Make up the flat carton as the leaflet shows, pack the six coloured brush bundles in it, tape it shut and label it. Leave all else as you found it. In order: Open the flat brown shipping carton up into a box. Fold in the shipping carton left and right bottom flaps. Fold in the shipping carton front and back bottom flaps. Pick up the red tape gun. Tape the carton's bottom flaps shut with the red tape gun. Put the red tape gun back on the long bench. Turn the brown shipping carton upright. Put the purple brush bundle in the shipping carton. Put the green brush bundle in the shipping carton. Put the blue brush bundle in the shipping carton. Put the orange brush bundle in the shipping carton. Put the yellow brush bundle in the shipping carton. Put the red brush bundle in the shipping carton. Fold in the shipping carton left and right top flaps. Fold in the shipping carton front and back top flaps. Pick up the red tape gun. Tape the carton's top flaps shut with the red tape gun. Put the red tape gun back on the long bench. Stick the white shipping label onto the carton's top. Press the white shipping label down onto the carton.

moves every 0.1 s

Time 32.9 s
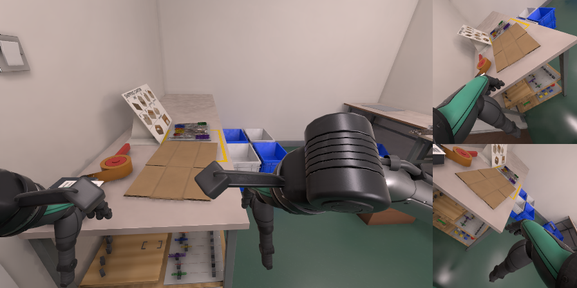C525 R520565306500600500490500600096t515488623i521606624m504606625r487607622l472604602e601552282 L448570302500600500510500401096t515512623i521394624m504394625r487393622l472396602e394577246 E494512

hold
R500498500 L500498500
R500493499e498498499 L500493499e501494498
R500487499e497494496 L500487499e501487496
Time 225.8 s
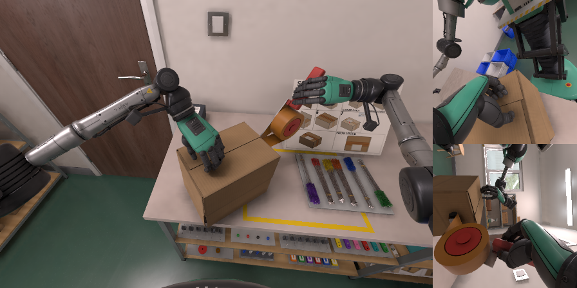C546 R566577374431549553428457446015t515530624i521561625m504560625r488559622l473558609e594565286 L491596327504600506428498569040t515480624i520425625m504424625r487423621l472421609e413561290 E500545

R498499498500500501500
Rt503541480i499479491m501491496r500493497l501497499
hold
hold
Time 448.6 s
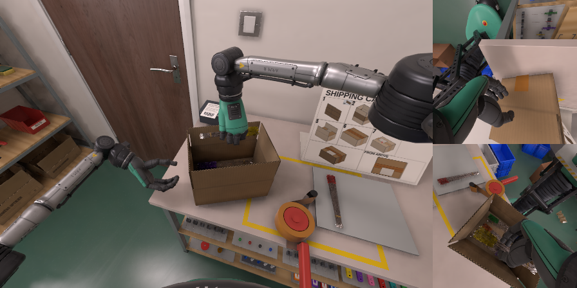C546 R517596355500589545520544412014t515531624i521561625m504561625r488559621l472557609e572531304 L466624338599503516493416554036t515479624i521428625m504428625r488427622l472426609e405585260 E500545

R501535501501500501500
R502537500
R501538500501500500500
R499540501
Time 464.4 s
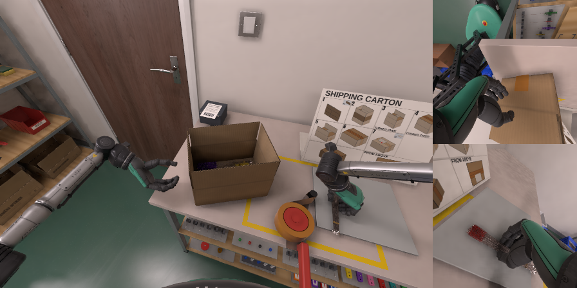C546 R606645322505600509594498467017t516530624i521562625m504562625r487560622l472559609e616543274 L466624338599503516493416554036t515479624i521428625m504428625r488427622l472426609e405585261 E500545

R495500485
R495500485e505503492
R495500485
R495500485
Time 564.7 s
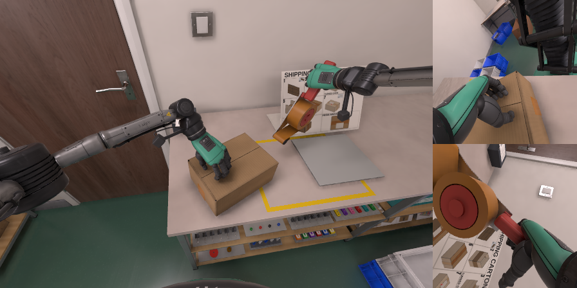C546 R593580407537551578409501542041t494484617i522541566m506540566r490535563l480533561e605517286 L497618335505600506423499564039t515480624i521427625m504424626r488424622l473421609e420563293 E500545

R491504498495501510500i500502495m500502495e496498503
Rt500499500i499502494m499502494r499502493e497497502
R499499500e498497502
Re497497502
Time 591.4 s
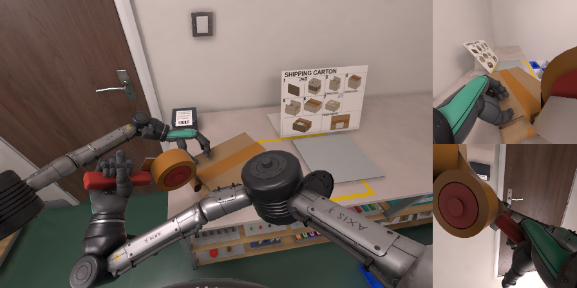C546 R455571316528432568445547569039t488486616i521541565m506540565r490535562l480533561e526565290 L488617348548580464417527452027t516474624i521432625m504432626r488431622l472429609e410570283 E500545

hold
hold
R500500502 Lt490507500
R501500503
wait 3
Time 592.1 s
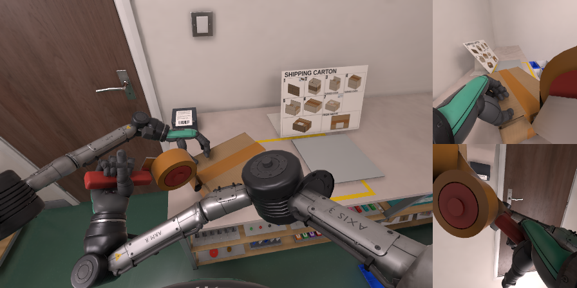C546 R455572317528432568445547569039t488486616i521541565m506540565r490535562l480533561e526565290 L488617348548580464417527452027t516474624i521432625m504432626r488431622l472429609e410570283 E500545

R501502502501500498500 Lt491507500
R501503501501500497500e503506499
R501503501501499496500
R501502502e506507498
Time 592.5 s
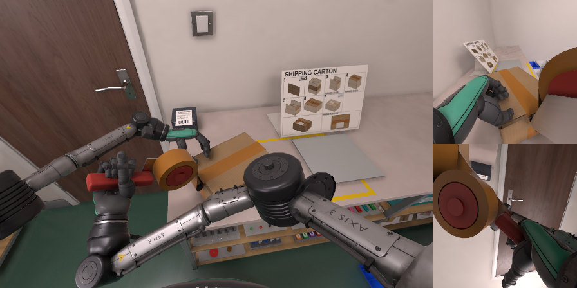C546 R455572316526431567446548570039t488486616i521541565m506540565r490535562l480533561e527566290 L488617348548580464417527452027t516474624i521432625m504432626r488431622l472429609e410570283 E500545

R501501502501499497500
R501500501502500497500e504506498
R501500501502500496500
R501500502502500496500e504507499
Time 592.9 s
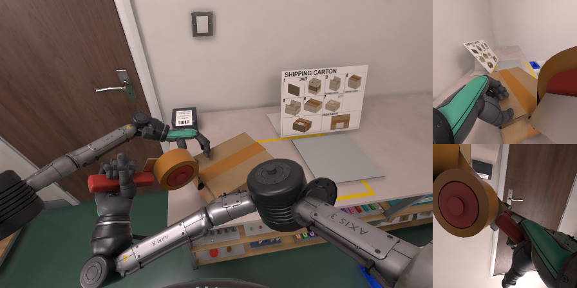C546 R455573316524429566447548570039t488486616i521541565m506540565r490535562l480533561e529569289 L488617348548580464417528452027t516474624i521432625m504432626r488431622l472429609e410570283 E500545

R502500503502500496500 Lt491506501
R502500503502500496500e505506498
R502499503502500495500
R502499503503500494500e505504499
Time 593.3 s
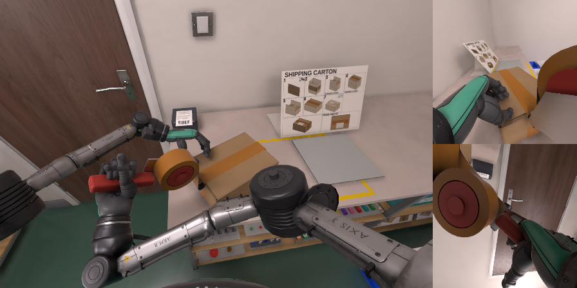C546 R455573316523428566448548571039t488486616i521541564m506540565r490535562l480533561e530572288 L488617348548580464417528452025t516472624i521432625m504432626r488431622l472429609e410570283 E500545

R502499503503500494500 Lt491508500
R502499503503500494500e505505500 Lt491509500
Lt491510500
R503500504 L499507499500500500500r500501500
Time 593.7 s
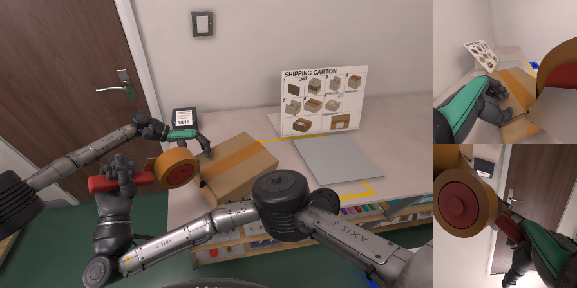C546 R455572316521427564449548572039t488486616i521541565m506540565r490535562l480533561e531574287 L488617348548580464417528452025t515472624i521432625m504432626r488431622l472429609e410570283 E500545

Lt491511501
R502501503502500497500
Lt492512501
hold
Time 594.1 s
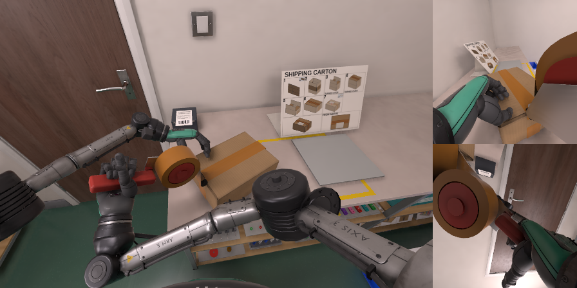C546 R455572316521426564450548572039t488486616i521541565m506540565r490535562l480533561e532574287 L488617348548580464417528452025t515472624i521432625m504432626r488431622l472429609e410570283 E500545

hold
R502500503500499499500 Lt492513501
R501500503500499500500e503505497 Lr500501499
R500500503499499501500 Lt492514501
R500500502499499501500e502507495
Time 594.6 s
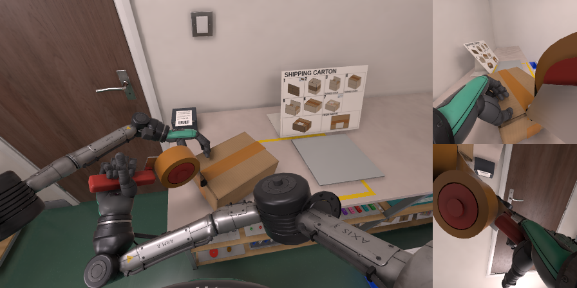C546 R455572317522427565449548571039t488486616i521541565m505540565r490535562l480533561e532575286 L488617348548580464417528452026t515473624i521432625m504432626r488432621l472429609e410570282 E500545

R499500501499499501500 Lt493514501r500499500
R500500501499500502500e502508495 Lr500499501
R502503503499500502500
R503505503499500501500e505510494 L499507499
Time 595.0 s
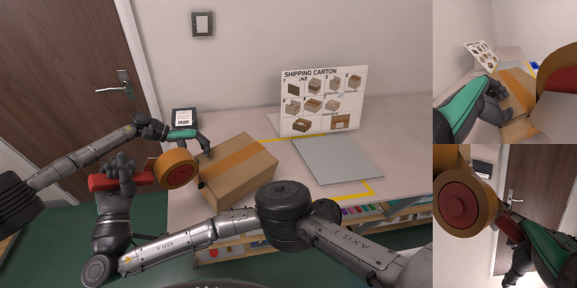C546 R455573317524429566447548570039t488486616i521541565m506540565r490535562l480533561e533578284 L488617348548580464417528452026t516473624i521432625m504432626r488431622l472429609e410570282 E500545

R503505503499499501500 Lt492514501
R503505502e505509494 Lt492514501
R501503502501500498500
R500503501502500496500e502506495
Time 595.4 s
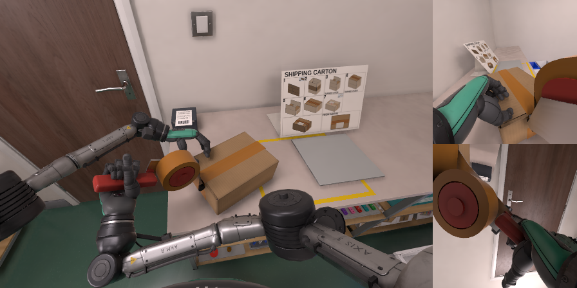C546 R456575318525430567446548570039t488486616i521541565m506540565r490535562l480533561e535581281 L488617348548580464417528452026t516473624i521432625m504432626r488431622l472429609e410570282 E500545

R500501501502500496500 Lt492515501
R501502502503500495500e504506495
R501501502503500494500
R502502502503500494500e505506497
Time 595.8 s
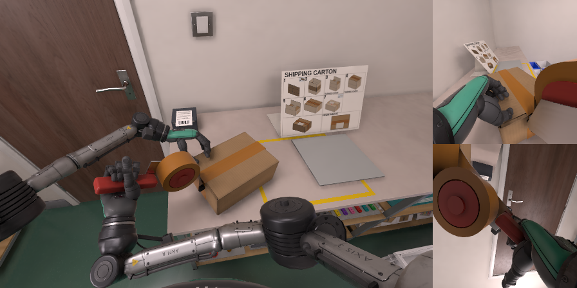C546 R456577317523428566447548570039t488486616i521541564m506540565r490535562l480532561e535584279 L488617348548580464417528452026t516473624i521432625m504432626r488431622l472429609e410570283 E500545

R502501503504500493500
R502502504504500493500e505505498
Ri499502499m500500498r500503496
Rr501503496 Lt493516502
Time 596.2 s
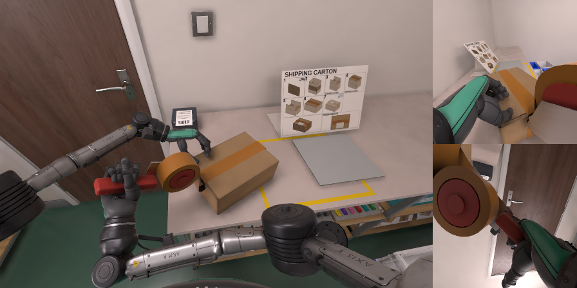C546 R455577317522427565448547571039t488486616i521541564m506540565r490535563l480532562e536586277 L488617348548580464417528452026t515473624i521432625m504432626r488431622l472429609e410570283 E500545

Ri499503498m499501497r501503495
Ri499503497m499502496r501502494
R503500503i499503496m499503495r500502492
R503502503i500502496r499501491 Lt493517501
R503505504e504504497
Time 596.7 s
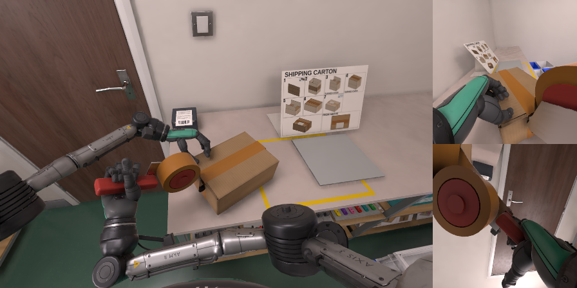C546 R455577317522427565448547571040t488486616i520542565m505540565r491534563l480532562e536586277 L488617348548580464417528452026t515473625i521432625m504432626r488431622l472429609e410570283 E500545

R503507504
R503508503e505506495 Lt493518500
R502507503
R502507503e504505495
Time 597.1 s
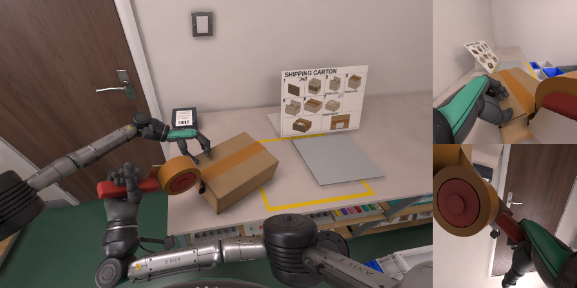C546 R455581317522427565448547571040t488486616i520541564m505540565r491534562l480532562e536589273 L488617348548580464417528452026t516473624i521432625m504432626r488431622l472429609e410570283 E500545

R502507503
R502508503e504505495 Lt493518501
R502507503
R502507503e504505495
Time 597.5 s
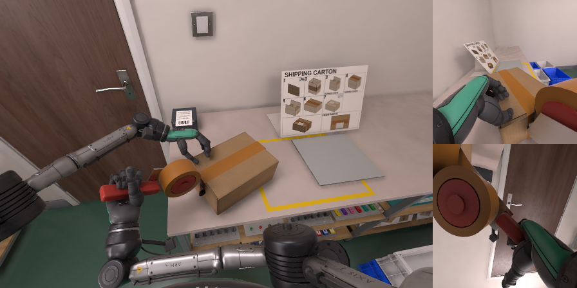C546 R455584317522427565448548571040t488486616i520541564m505540565r491534562l480532562e536591270 L488617348548580464417528452027t515474624i521432625m504432626r488431622l472429609e410570283 E500545

R502504503
hold
hold
R506496506502500496500
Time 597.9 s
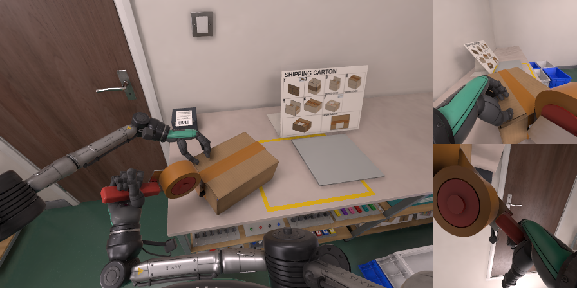C546 R455585317522427565448548571040t488486616i520541564m505540565r491534562l480532562e536592268 L488617348548580464417528452027t516474624i521432625m504432626r488431622l472429609e410570283 E500545

R510493508501500498500e511503501
R512491510500500499500
R512491509500500499500e512505499
R511491509500500499500
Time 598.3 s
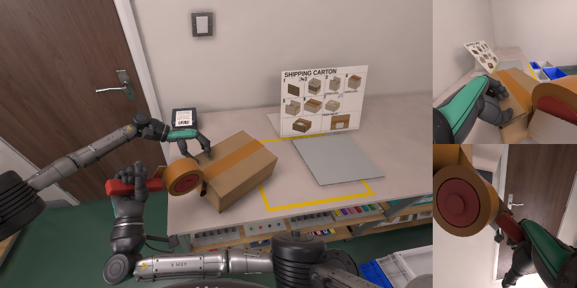C546 R459582320527432568445547569040t488486616i520541564m505540565r491534562l480532562e539594267 L488617348548580464417528452027t515474624i521432625m504432626r488431622l472429609e410570282 E500545

R511493509500500500500
R511493509500500500500
R511493509500500499500
R511493508500500499500
